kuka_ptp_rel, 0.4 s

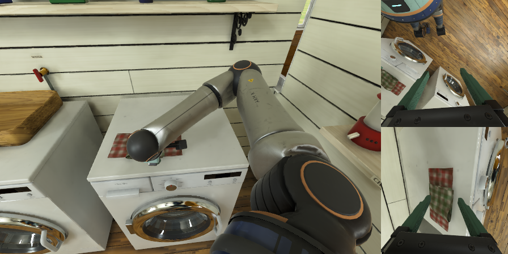R joints 103 53 -116 129 51 -97 39, 431 -308 937, 45 -49 -75, -46 59 -66, 70. L joints 133 38 -96 98 127 -105 63, 368 163 1182, 0 0 -100, 0 100 0, 80. Torso joints 332. Camera 94 -66 1363, 49 -60 -63, -78 -63 0

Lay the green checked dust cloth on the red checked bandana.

R: PTP_REL {A1 8.86, A2 17.61, A3 9.78, A4 -6.86, A5 23.71, A6 4.91, A7 -20.33}
R: GRIP(79.5)
L: PTP_REL {A1 -0.04, A2 0.03, A3 -0.01, A4 -0.04, A5 -0.03, A6 -0.01, A7 -0.08}
